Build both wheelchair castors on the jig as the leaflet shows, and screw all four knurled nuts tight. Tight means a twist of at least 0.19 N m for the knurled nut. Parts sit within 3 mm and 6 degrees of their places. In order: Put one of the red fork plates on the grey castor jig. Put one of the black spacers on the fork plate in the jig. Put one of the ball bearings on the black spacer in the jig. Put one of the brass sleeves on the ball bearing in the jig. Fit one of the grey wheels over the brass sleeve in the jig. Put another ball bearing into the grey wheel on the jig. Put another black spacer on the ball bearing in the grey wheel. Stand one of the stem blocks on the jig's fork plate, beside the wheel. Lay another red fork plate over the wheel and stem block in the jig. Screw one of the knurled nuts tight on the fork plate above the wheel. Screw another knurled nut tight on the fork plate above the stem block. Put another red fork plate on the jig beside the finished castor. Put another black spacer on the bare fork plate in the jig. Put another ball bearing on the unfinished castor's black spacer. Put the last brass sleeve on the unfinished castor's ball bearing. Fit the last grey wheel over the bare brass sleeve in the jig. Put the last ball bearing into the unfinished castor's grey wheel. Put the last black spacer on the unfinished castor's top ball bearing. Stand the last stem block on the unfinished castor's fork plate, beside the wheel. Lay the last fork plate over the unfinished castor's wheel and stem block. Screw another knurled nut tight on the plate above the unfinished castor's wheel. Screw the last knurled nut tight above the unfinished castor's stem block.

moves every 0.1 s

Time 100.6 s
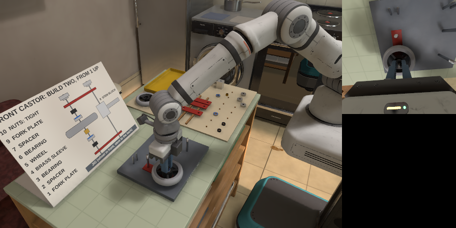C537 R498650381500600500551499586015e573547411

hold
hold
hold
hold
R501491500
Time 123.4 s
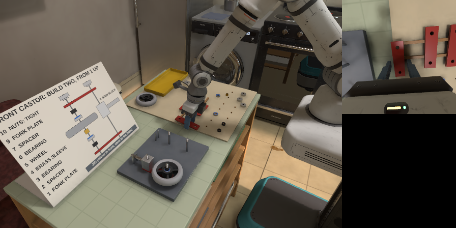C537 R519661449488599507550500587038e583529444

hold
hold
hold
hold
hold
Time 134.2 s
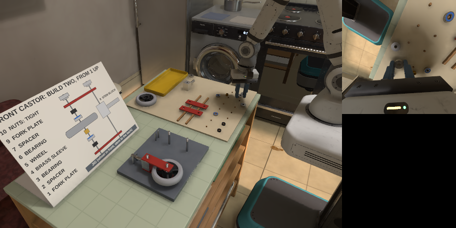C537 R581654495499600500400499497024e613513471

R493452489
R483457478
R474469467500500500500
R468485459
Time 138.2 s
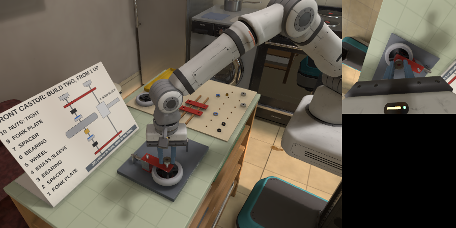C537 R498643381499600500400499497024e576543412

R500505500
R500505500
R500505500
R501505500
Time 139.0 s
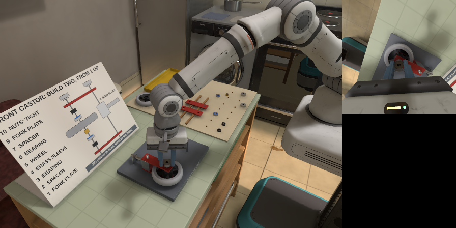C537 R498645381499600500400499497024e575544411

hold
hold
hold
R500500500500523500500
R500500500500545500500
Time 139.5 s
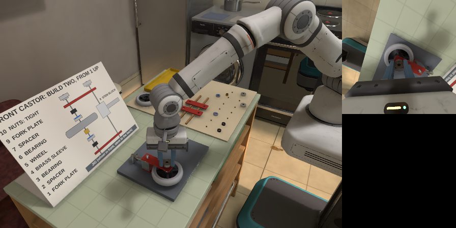C537 R498645381499600500400499508024e575544411

R500500499500557500500
R500500499500558500500
R500500499499558500500
R500500500499558500500
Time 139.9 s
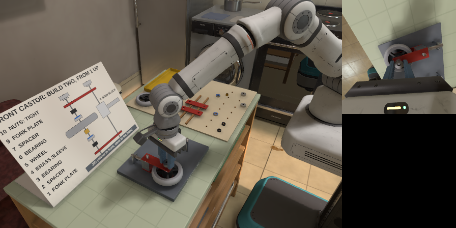C537 R498645381500600500437499577024e575544411

R500500499500558500500
R500500499500559500500
R500500499499559500500
R500500499499558500500
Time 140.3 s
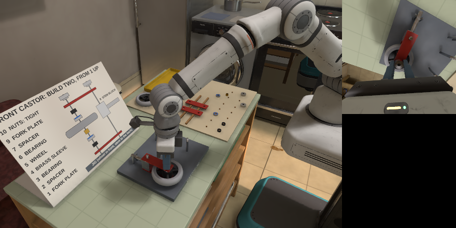C537 R498645381500600501514499599024e575544411

R500500499499558500500
R500500499499558500500
R500500499499558500500
R500500499499558500500
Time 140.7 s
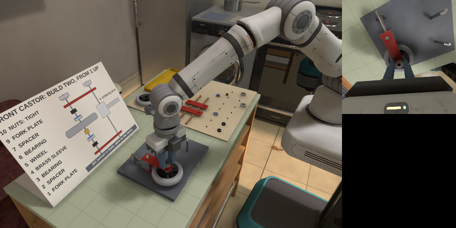C537 R498646381500600500582500558024e575544411

R499500499499558500500
R499500499500559500500
R499500500500559500500
R500500500500558500500
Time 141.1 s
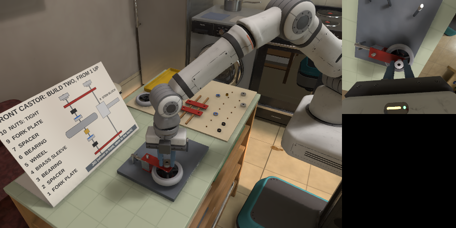C537 R498646381500600500598500479023e575544411

R500500500500558500500
R500500500500554500500
R500500499500536500500
hold
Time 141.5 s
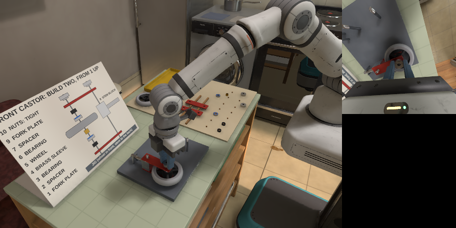C537 R498646381500600500561500421023e575544411

hold
hold
R500500499500498500514
R500500499500492500511
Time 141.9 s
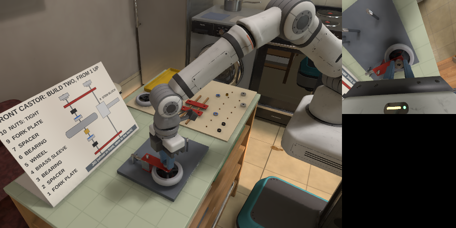C537 R498646381500600500561500421026e575544411

R500500499500472500500
R501500500500452500500
R501500500500440500500
R500500500500438500500
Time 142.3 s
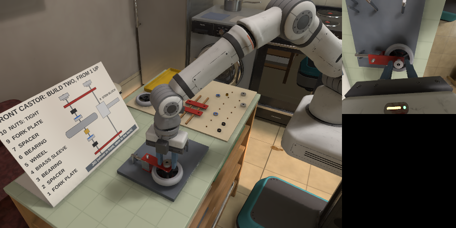C537 R498646380500600500597500476034e575544411

R500500500500438500500
R499500501500438500500
R499499500500438500500
R499499500500438500500
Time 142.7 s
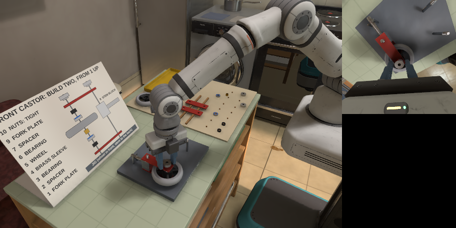C537 R498646381500600500581500558034e575544411

R500499500500438500500
R500500500500438500500
R500500500500438500500
R500500500500438500500
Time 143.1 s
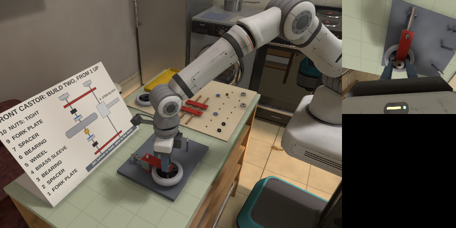C537 R498646381500600500507500600034e575544411

R501500500500438500500
R501500500501438500500
R500500500501437500500
R500499500500437500500
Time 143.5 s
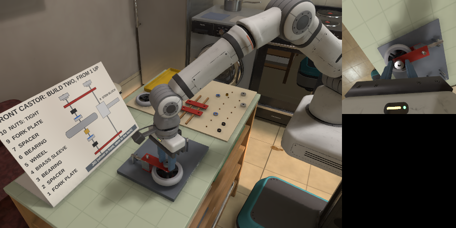C537 R498646381500600500428500569034e575544411

R500499500500438500500
R500500500500438500500
R500500500500438500500
R500501500500438500500
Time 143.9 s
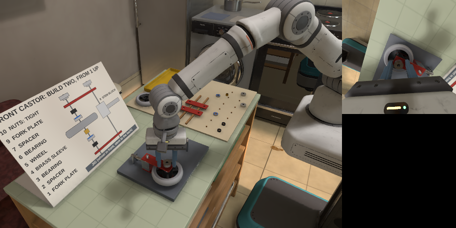C537 R498646381500600500401500489034e575545411

R500500501500438501500
R501500500500438501500
R500499500500438500500
R500499500500438500500
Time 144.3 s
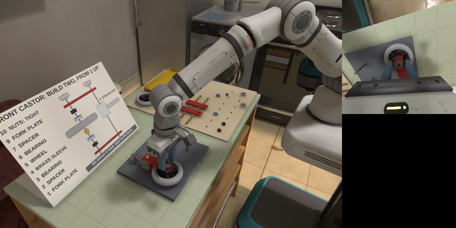C537 R498646381500600499445499417034e575544411

R500500500500438500500
R501500500500442500479
R500500500500460500500
R500500500500485500500
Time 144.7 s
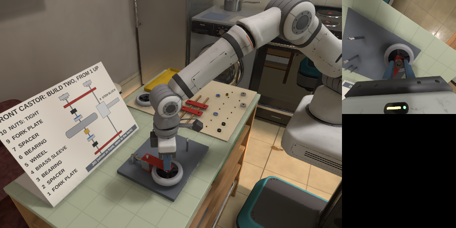C537 R498646381500600499509499400025e575544411

R500499500500519501500
R500499500500546500500
R500499500500560500500
R500499500500563500500
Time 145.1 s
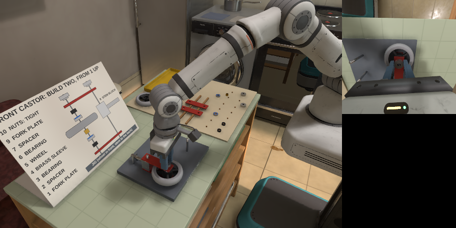C537 R498646381500600500449500414024e575544411

R500499500500563500500
R499499499500563500500
R499499499500563500500
R499499499500563500500
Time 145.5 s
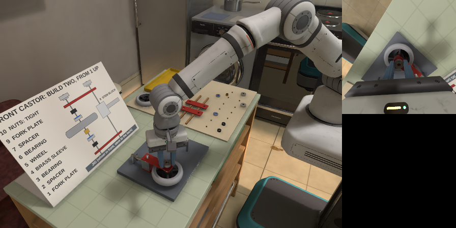C537 R498646381500600500401500485024e575544411

R499499499500563500500
R499499499500563500500
R499499499500563500500
R499499499499563500500
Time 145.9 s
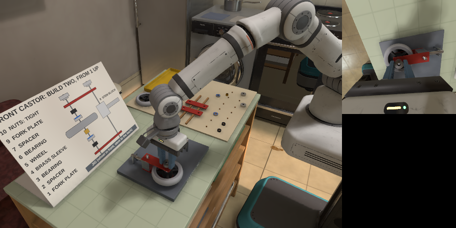C537 R498646381500600501426500567024e575544411

R499500499499563501500
R499500500500563501500
R499500500500563500500
R499500500500563500500
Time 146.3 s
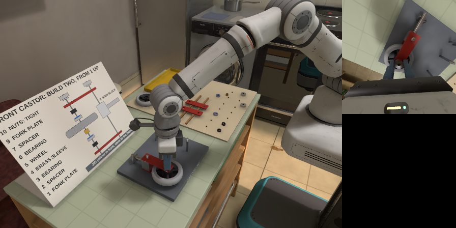C537 R498646381500600500506500600024e575544411

R499500500500563500500
R499500500500563500500
R499500500500563500500
R499500500500563501500
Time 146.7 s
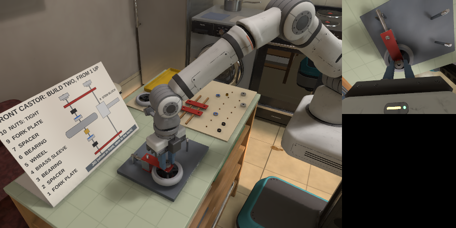C537 R498646381501600500581499559024e575545411

R499500500500563501500
R499500501500563500500
R499500501499563500500
R499500500500563501500
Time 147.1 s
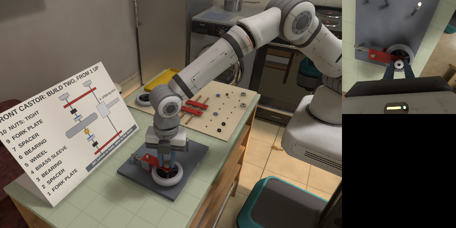C537 R498646381500600499597499475024e575545411

R499500500500563500500
R499500500500559500500
R499500500500538501500
R499500500500515500500
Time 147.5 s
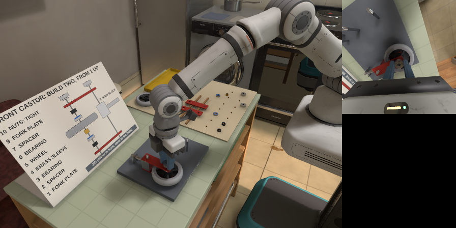C537 R498646381500600500560500420024e575545411

hold
hold
R500500500500500500500
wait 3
R500500500500498500515
R500500500500492501510
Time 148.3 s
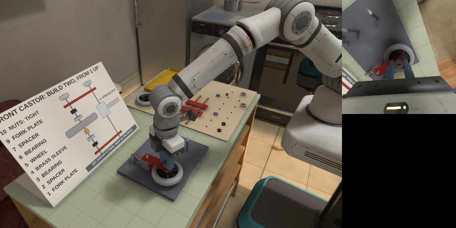C537 R498646381500600500560499420024e575545411

R500500500500472501500
R501500500500452500500
R500499500500441500500
R500499500500439500500
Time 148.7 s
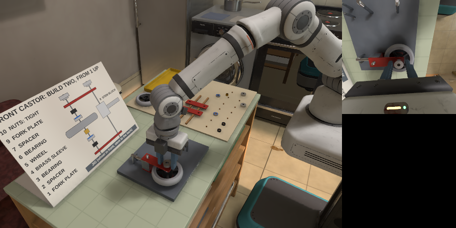C537 R498646381500600500594500465034e575544411

R500499500500438500500
R500499500500438500500
R500500500500438500500
R500500500500438500500
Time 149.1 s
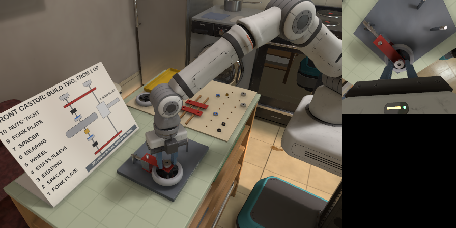C537 R498646381500600500587500549034e575544412

R500500500501438500500
R500500500501438500500
R501500499500437500500
R500500499500438500500
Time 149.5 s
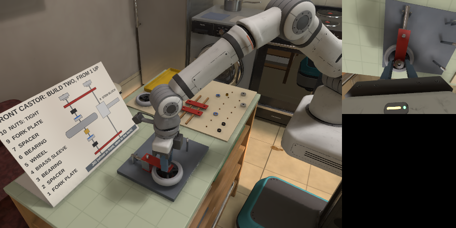C537 R498646381500600500518500598034e575544411

R500499500500438500500
R500499500500438500500
R500499501500438500500
R500500501500438500500
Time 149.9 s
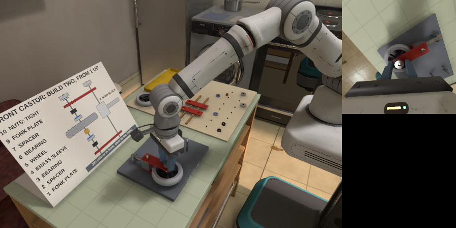C537 R498646381500600500436500577034e575544411

R500500501500438500500
R500500501500438500500
R500500501500438501500
R501500501500438501500
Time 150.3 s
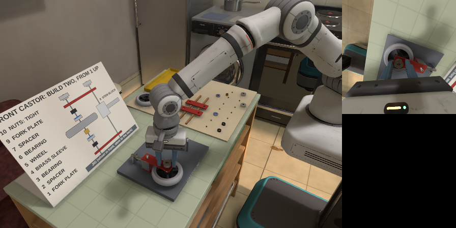C537 R498646381500600500400500500034e575544412

R501499500501438501500
R500499499501438500500
R500500499500438500500
R500500500500438500500
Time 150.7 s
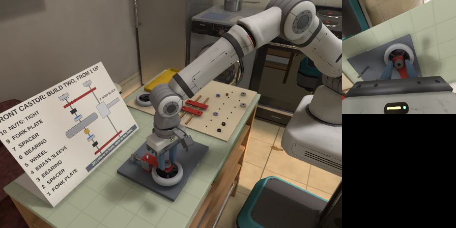C537 R498646381500600500436499423034e575544411

R500499500500438500500
R500499499500441500479
R500501499500460500500
R501501500500485500500
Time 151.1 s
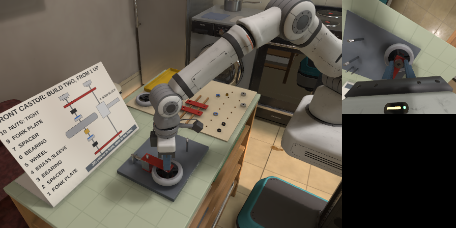C537 R498646381500600499506499400026e575544411

R501500500500519500500
R501500500500546500500
R501500500500561500500
R500500500500563500500
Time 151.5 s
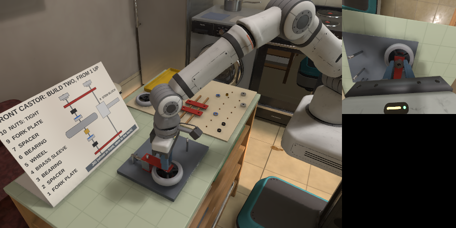C537 R498646381500600500459500409025e575544411

R500500500500563500500
R500500500500563500500
R500500500500563500500
R500500500500563500500
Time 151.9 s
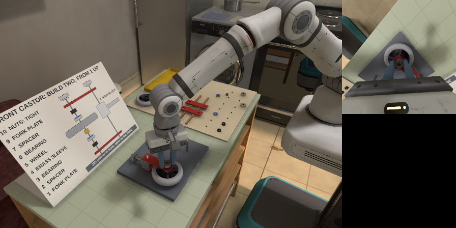C537 R498646381499600500403500475025e575544411

R500500500500563500500
R500500500499563500500
R500500500499563500500
R500500500500563500500
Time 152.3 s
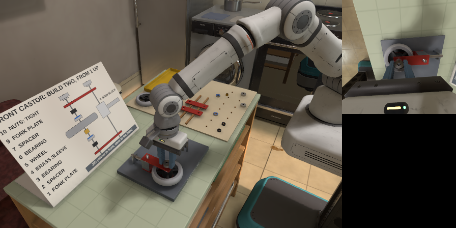C537 R498646381500600500419500559025e575544412

R500500500500563500500
R500501500500563500500
R500501500500563500500
R500500499500563500500
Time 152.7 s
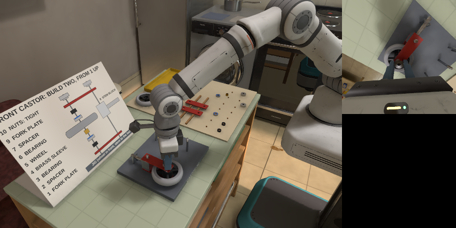C537 R498646381500600500495500600025e575544411

R500500499500563500500
R500500499499563500500
R500500499499563500500
R500501499500563500500
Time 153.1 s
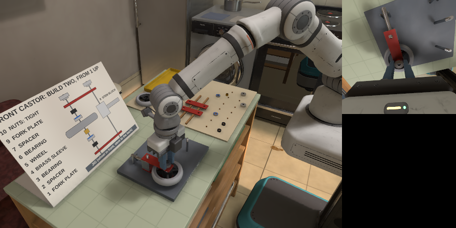C537 R498646381500600500574500567025e575544411

R500501499500563500500
R500501499499563500500
R500500500499563500500
R500500500500563500500
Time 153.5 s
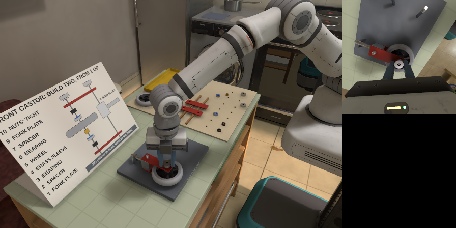C537 R498646381500600500599500485025e575544411

R500500500500563500500
R500500500500559500500
R500500500500538500500
R500500500500516500500
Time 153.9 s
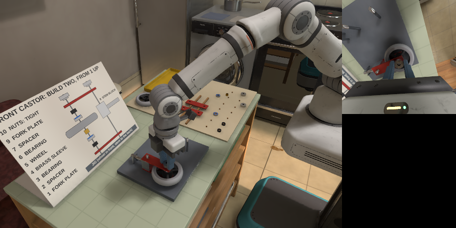C537 R498646381500600500562500421025e575544411

hold
hold
R500500500500498500515
R500500500500492500510
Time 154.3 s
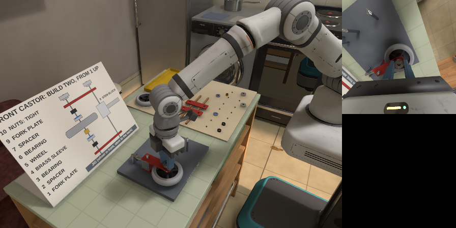C537 R498646381500600500560500420025e575544411

R500500499500472500500
R500500499500452500500
R500500500500441500500
R500499501500438500500
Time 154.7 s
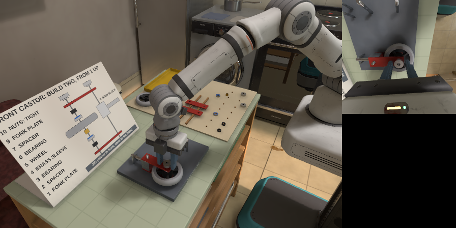C537 R498646381500600500593500464035e575545411

R500500501500438500500
R501500500500438500500
R501500500500438500500
R500500500500437500500
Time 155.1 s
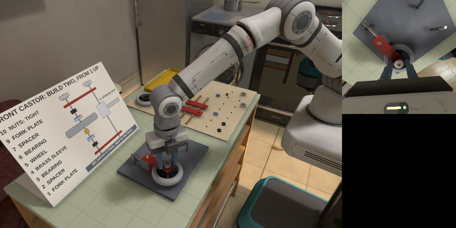C537 R498646381500600500587500549035e575544411

R500500500500438500500
R500500500500438500500
R500499500500438500500
R500500500500438500500
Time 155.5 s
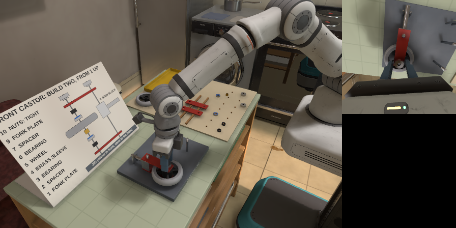C537 R498646381500600500518500598035e575544411

R499500500500438500500
R500500500500438500500
R500499500500437500500
R500500500500437500500
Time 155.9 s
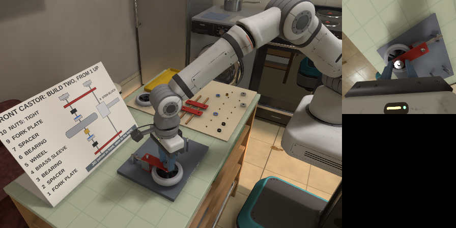C537 R498646381500600500436500577035e575544411

R500500500500438501500
R501501500500438501500
R501500500501438501500
R500500500501438500500
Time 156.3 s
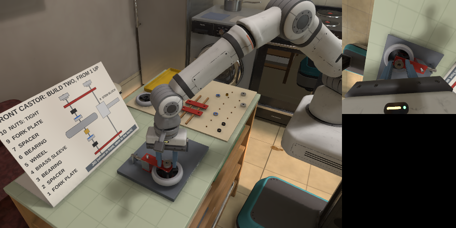C537 R498646381499600500400499500035e575544411

R499500500501438500500
R500499500500438500500
R501499500500438500500
R501499500500438500500
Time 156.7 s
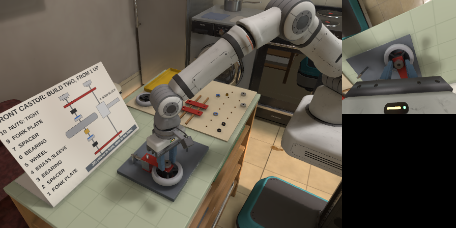C537 R498646381499600500436499423035e575544411

R500500500500438500500
R500499500500441500479
R500499500500460500500
R500499500500485500500
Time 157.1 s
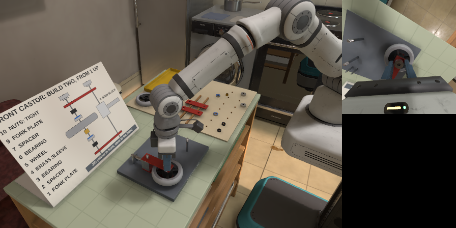C537 R498646381500600500507500400026e575544411

R500500500500519500500
R499501500500546500500
R499501500500560500500
R499500500500563500500
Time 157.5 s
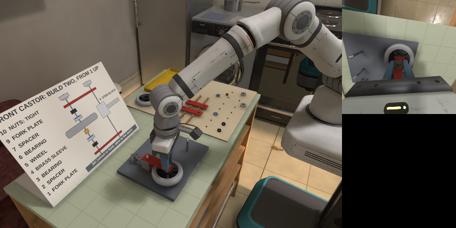C537 R498646381500600500459500409024e575544411

R499501500500564500500
R499501500500564500500
R499500500500563500500
R500500500500563500500
